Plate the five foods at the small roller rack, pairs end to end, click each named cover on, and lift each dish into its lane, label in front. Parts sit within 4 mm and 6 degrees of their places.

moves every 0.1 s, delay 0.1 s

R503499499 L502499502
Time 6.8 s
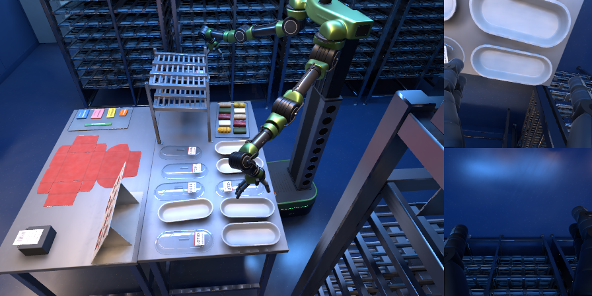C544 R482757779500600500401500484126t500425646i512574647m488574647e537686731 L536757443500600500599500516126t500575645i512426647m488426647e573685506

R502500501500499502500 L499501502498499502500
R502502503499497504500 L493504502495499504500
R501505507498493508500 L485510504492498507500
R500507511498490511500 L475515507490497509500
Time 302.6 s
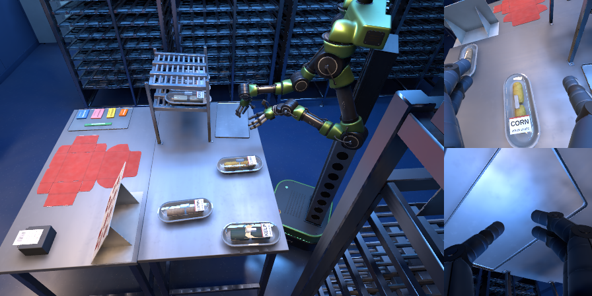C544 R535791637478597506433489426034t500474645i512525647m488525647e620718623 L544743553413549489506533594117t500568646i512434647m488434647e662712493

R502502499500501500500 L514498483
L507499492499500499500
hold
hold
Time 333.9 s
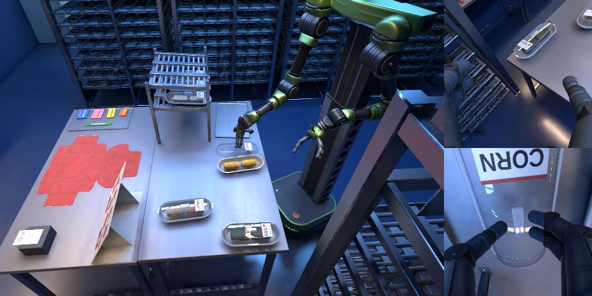C544 R526809582486599491509493401027t500477646i512521647m488521647e602725616 L606742492454551427433534566117t500568646i512434647m488434647e725709550

R513462500501500500500
R529467499502501500500
R545480499503501500500
R555492499503501500500
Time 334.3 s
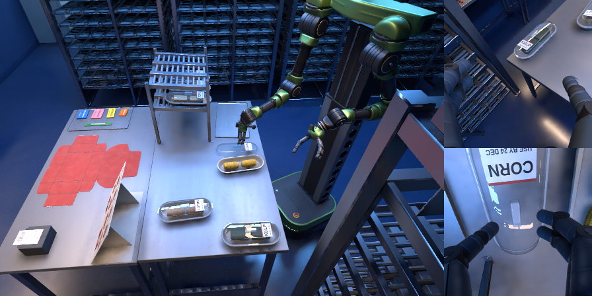C544 R535799581485599494508495400050t500466646i512532647m488532647e609727620 L606742492454551427433534566117t500568646i512434647m488434647e725709550

R555499499503501500500
R546501500503501500500
R533501500502501500500
R520501500
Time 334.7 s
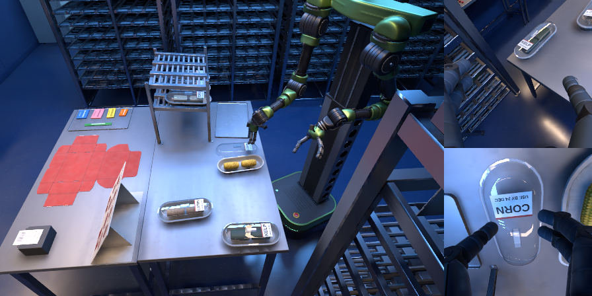C544 R548799581485599497507498400050t500466646i512533647m488533647e618728625 L607742492454550427433534566117t500568646i512434647m488434647e725709550

hold
hold
hold
hold
B503503504
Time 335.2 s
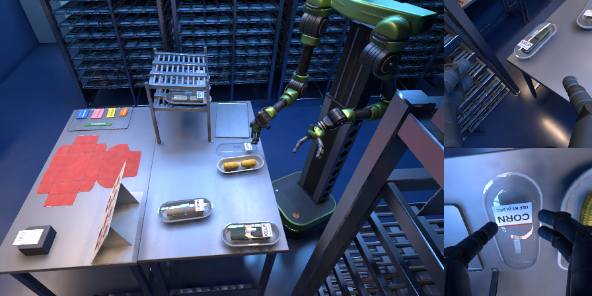C544 R551799581485599497507498400050t500466646i512533647m488533647e619728626 L606742492454551427433534566117t500568646i512434647m488434647e725709550

B512512513
B522524524
B530532532
B532535534
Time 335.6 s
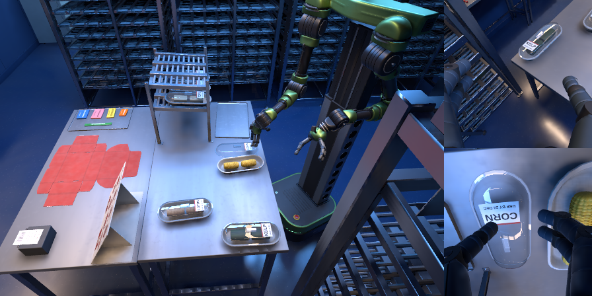C544 R549799568485599495512497401050t500466646i512533647m488533647e613728612 L609741483458550424430535562117t500568646i512434647m488434647e724709543

B528530530
B519520520
hold
hold
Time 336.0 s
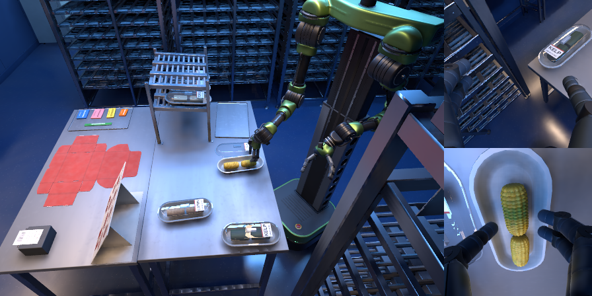C544 R546799540486599496519499402050t500466646i512533647m488533647e609728596 L612744458464552422425534557117t500568646i512434647m488434647e724709534

hold
hold
hold
hold
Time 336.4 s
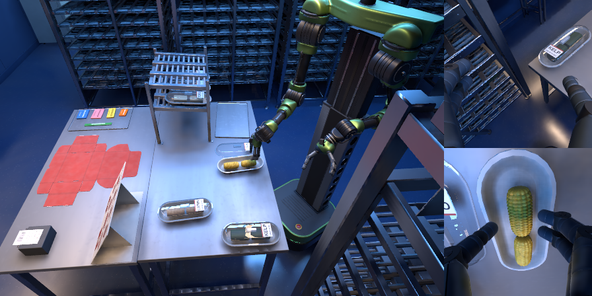C544 R547799545486599494519497402050t500466646i512533647m488533647e609728597 L613741465463550421425534557117t500568646i512434647m488434647e723709535

hold
hold
hold
hold
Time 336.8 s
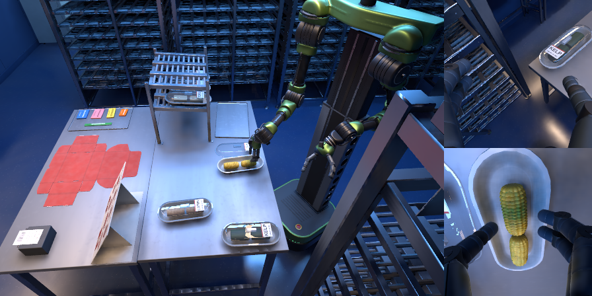C544 R546799542486599495519498402050t500466646i512533647m488533647e608728597 L612743461463551422425534557117t500568646i512434647m488434647e723709534

hold
hold
hold
R495507498
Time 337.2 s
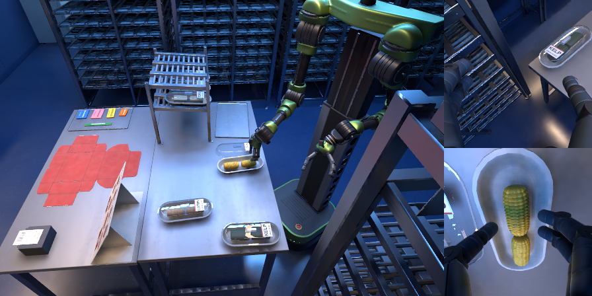C544 R546799544486599495519498402050t500466646i512533647m488533647e608728597 L613742463463550422425534557117t500568646i512434647m488434647e723709535

R491516499
R489528500
R490536500
R493535500
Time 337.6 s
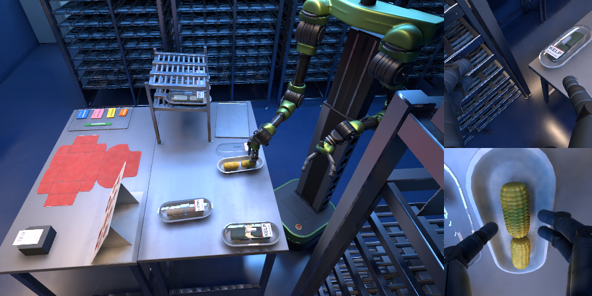C544 R543806543486599495519498402050t500466646i512533647m488533647e606728594 L613742462463551422425534557117t500568646i512434647m488434647e723709535

R497529500
R499518500
hold
hold
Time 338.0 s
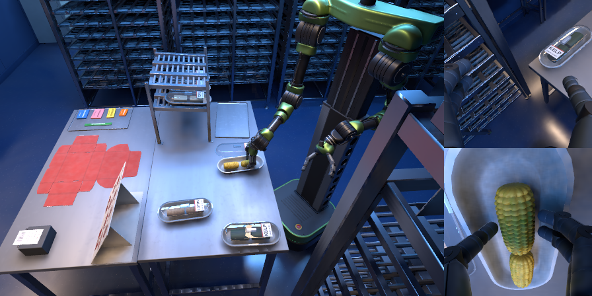C544 R542814543486599495519498402050t500466646i512533647m488533647e604728591 L613742462463551422425534557117t500568646i512434647m488434647e723709535

R501500501t500505500i500496500m500496500
Rt500512500i500488500m500488500
Rt500504500i500499500m500499500
Rt500503498i500498499m500498499
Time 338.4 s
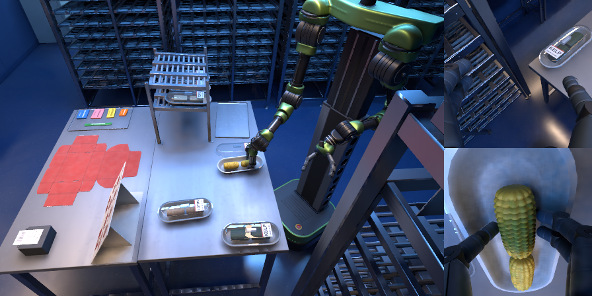C544 R542814543486599495519498402041t500470646i512528647m488528647e604728591 L613742462463551422425534557117t500568646i512434647m488434647e723709535

Rt500506497i500496498m500496498
Rt500508497i500493498m500493498
Ri500494499
R500497501i500493499m500493499
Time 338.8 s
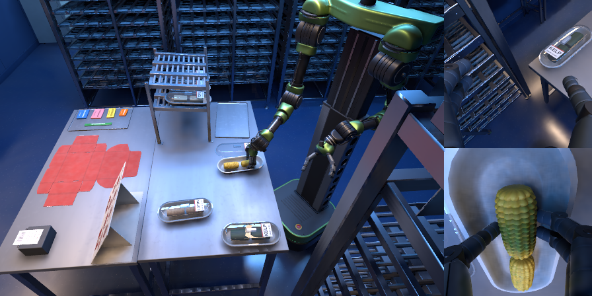C544 R542814543486599495519498402041t500471645i512529646m488529646e604728591 L613742462463551422425534557117t500568646i512434647m488434647e723709535

R500496501t500507499
R500496502
R500497503
R499499503
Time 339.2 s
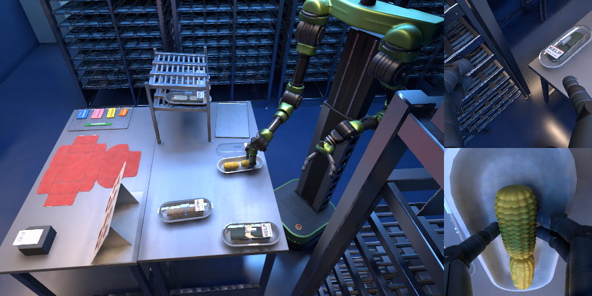C544 R542813543486599495519498402040t500471645i512528646m488528646e604728592 L613742462463551422425534557117t500568646i512434647m488434647e723709535

R500501502
R500502501
hold
R500501500
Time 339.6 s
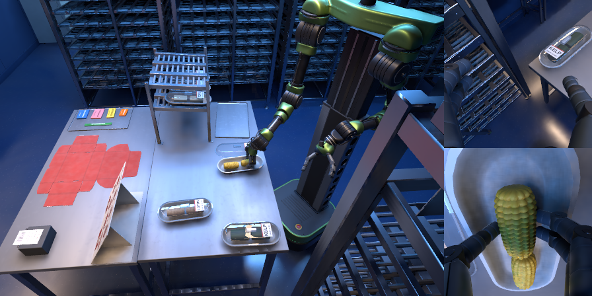C544 R542814544486599495519498402040t500471645i512528646m488528646e604728592 L613742462463551422425534557117t500568646i512434647m488434647e723709535

hold
R501500501
hold
hold
hold
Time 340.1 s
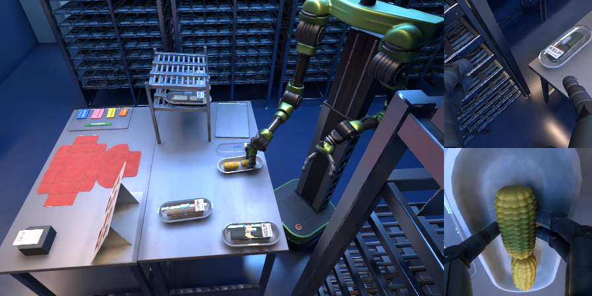C544 R542814544486599495519498402041t500471645i512528646m488528646e604728592 L613742462463551422425534557117t500568646i512434647m488434647e723709535

Rt500506499i500496499m500496499
Rt500502500i500498500m500498500
Rt500499500i500501500m500501500
Rt500498500i500502500m500502500
Rt500497500i500503500m500503500
Ri500503500m500503500
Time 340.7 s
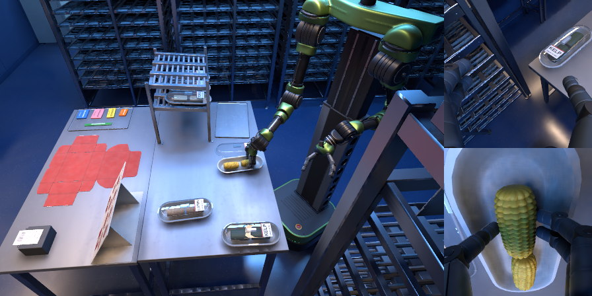C544 R542814544486599495519498402046t500468645i512531647m488531647e604728592 L613742462463551422425534557117t500568646i512434647m488434647e723709535

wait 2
R500499500t500499500i500501500m500501500
R500492500
R499484500
R496471500500501500500
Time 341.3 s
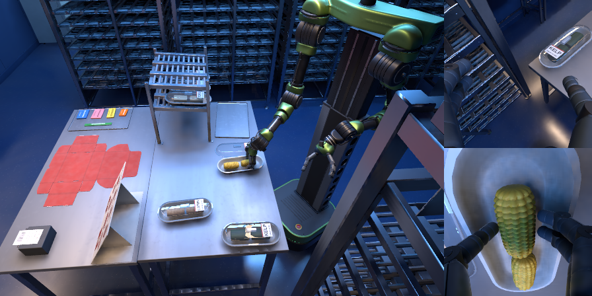C544 R542812543486599495519498402049t500466645i512532646m488532646e604728592 L613742462463551422425534557117t500568646i512434647m488434647e723709535

R490463499
R475466495500502500500
R460475492500503500500
R450484490500504500500
